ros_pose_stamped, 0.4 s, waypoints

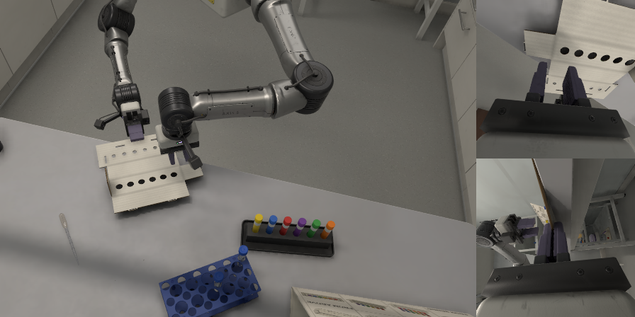R 506 271 1, 39 92 1, 1 0 -100, 2. L 485 451 97, 0 0 -100, 92 -39 0, 27. Base. Camera 818 959 937, -43 -39 -81, -75 66 8
right_pose: {position: {x: 0.5059, y: 0.2712, z: 0.0010}, orientation: {x: -0.691, y: 0.139, z: -0.145, w: 0.695}}
right_gripper: {position: 0.0019}
left_pose: {position: {x: 0.4846, y: 0.4507, z: 0.0970}, orientation: {x: -0.833, y: -0.554, z: -0.001, w: 0.000}}
left_gripper: {position: 0.0273}
base: {forward: 0.0000, left: 0.0000, turn_left: 0.000}

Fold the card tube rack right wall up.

right_pose: {position: {x: 0.5051, y: 0.2707, z: -0.0025}, orientation: {x: -0.696, y: 0.145, z: -0.142, w: 0.689}}
right_gripper: {position: 0.0169}
left_pose: {position: {x: 0.4787, y: 0.4520, z: 0.0913}, orientation: {x: -0.833, y: -0.554, z: 0.001, w: 0.001}}
left_gripper: {position: 0.0340}
base: {forward: 0.0002, left: -0.0002, turn_left: 0.000}
